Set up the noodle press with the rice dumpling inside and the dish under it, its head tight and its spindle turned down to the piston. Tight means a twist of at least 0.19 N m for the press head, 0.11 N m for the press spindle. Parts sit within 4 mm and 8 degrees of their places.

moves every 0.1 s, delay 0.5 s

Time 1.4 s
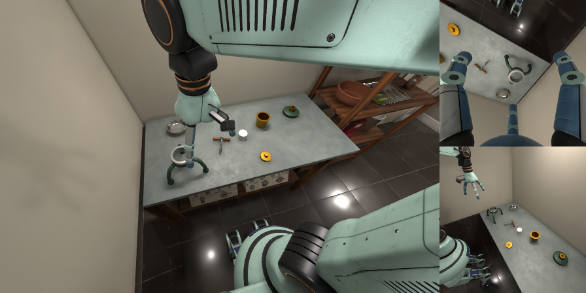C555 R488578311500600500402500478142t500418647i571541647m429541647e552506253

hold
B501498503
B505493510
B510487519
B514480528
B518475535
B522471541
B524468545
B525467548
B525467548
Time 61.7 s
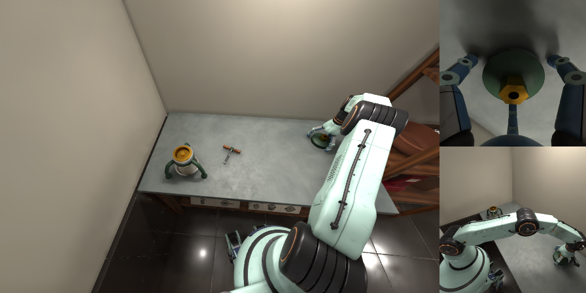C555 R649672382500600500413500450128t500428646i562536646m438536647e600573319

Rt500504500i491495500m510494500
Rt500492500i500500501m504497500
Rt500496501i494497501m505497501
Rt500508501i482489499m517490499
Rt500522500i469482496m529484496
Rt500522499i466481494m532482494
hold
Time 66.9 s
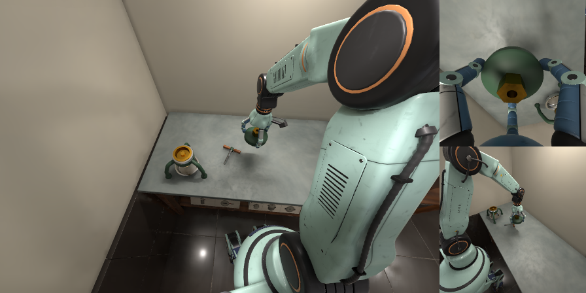C555 R535632357501600500413501450099t500440647i550528647m452527647e543517288

R451497487
R451498487
R450498487
R449499486
R449500486
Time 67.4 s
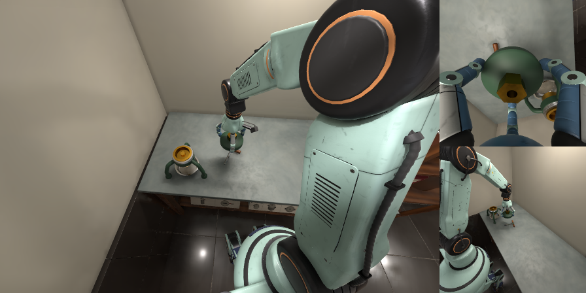C555 R507632350501600500413501450099t500440647i550528647m452527647e534517286

R449500487
R451500489
R458502492
R468505495
R483503497
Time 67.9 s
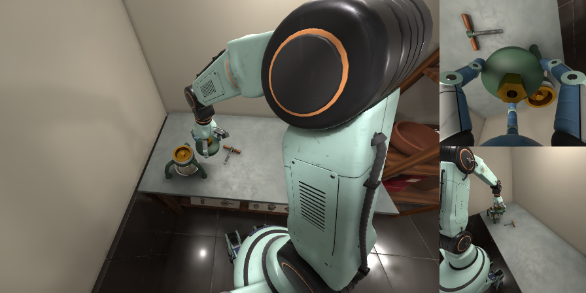C555 R479632343501600500413501450099t500440647i550528647m452527647e523521287

R495500499
R501498501
R501498501
hold
hold
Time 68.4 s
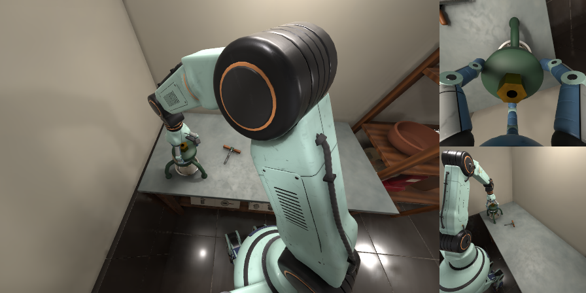C555 R457635338501600500413501450099t500441647i550528647m452527647e512526289

hold
R500501501
R499505501
R499507500
R499506499500501500500
R499503500500510500500
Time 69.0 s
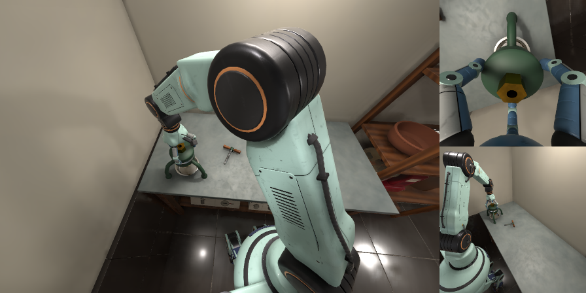C555 R457635338500600500413500450099t500441647i550528647m452527647e512527289

R500501499500522500500
R500501499500533500500
R500501500500540500500
R500501500500543500500
R501501500500543501500
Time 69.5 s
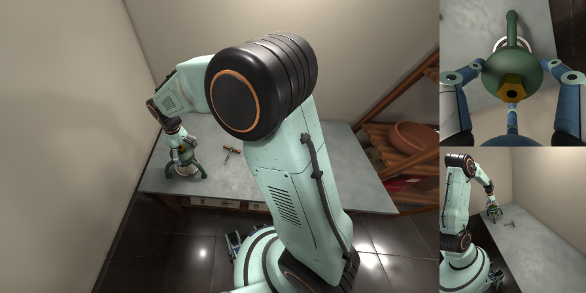C555 R456638339500600500412500452099t500440647i550528647m452527647e511528290

R501501500500536501500m534488493
R500501500500528500500
R500501500500516500500
hold
hold
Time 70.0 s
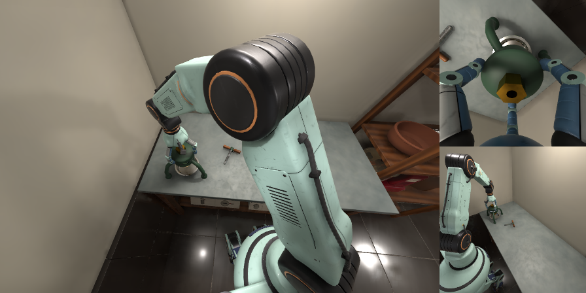C555 R456638339500600500402500517099t500440647i550528647m452527647e511528290

R500503499t500514500i474487497m525489496
Rt500505500i491496500m509496500
Rt500499500i501500500m499501500
Rt500497500i503501500m498502500
Rt500495500i504502500m496502500
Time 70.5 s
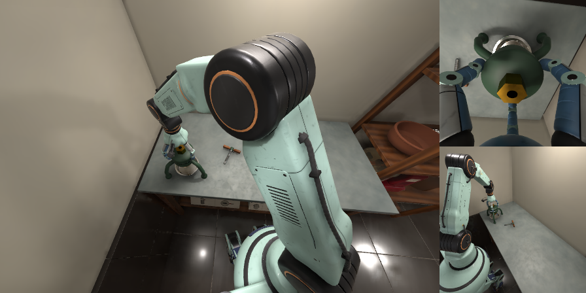C555 R457639339500600500413500550099t500441647i550528647m451527647e511528291

Rt500491499i509506500m491506500
Rt500494499i506504500
R500499500
Rm499501500
Rt500501500
R500499500
R500494499
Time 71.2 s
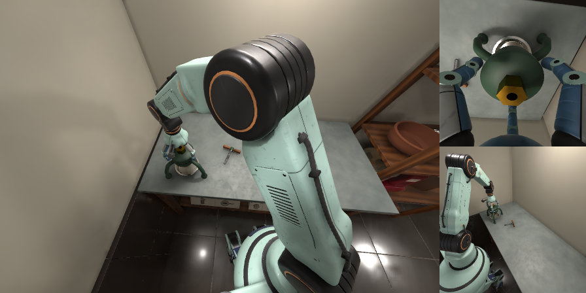C555 R457639339500600500413500549116t500432647i558533647m444532647e511528291

R499488499
R495487501
R491489505
R489497507
R487504505
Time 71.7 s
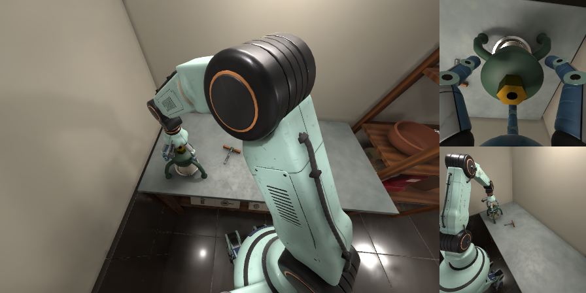C555 R457638339500600500413500549120t500432646i559534647m441534647e511528290

R483506493500497500500
R477504481500492500500
R465504480500488501500
R455504487500486501500t500504502
R456503504501485501500t500507502
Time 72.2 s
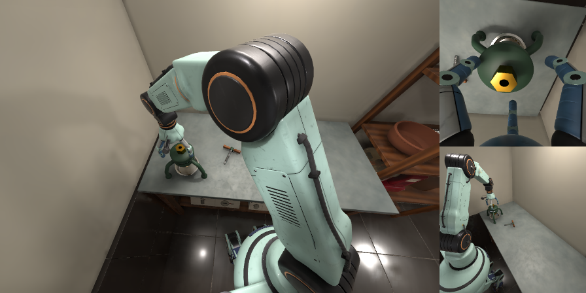C555 R452635341500600500413500549121t500431646i559534647m441534647e509529291

R464501521501484501500t500512503
R481502534500483502500t500515503
R497505537500483502500t500512502
R515506530501483503500t500509501
R528506519501484503500
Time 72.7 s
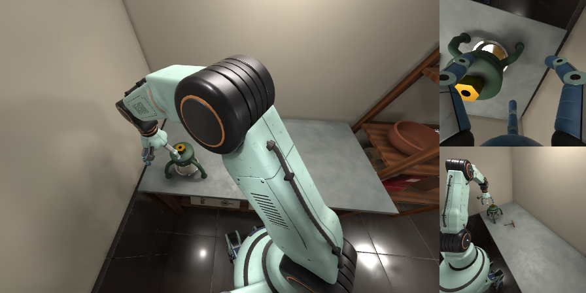C555 R434635335502600500405502531126t500423645i559534647m441534647e498536291

R538505503501484503500
R541505487500484503500
R536504469500484502500t500502501
R527504456500485502500t500500501
R509503449499485502500t500498501
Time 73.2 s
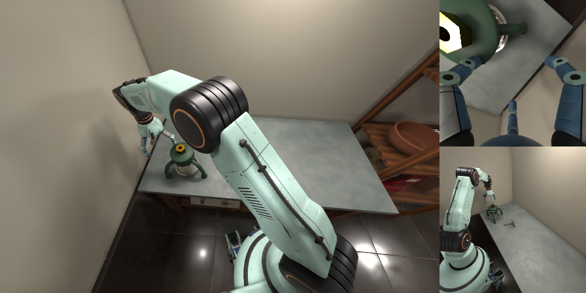C555 R435635349502600500400502502118t500435647i559534647m441534647e497543297

R493504450499485501500t500497501
R476504461499485501500t500498500
R466504476498485501500
R463504495498485501500t500502500
R466504510499484502500
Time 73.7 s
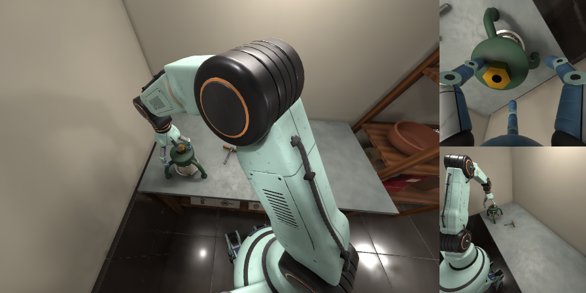C555 R450635333501600501404501474117t500436647i559534647m441534647e508527287

R479504524499484502500t500504501
R495503532499484502500
R513503534499484502500
R527503528499485502500
R539503514499485502500
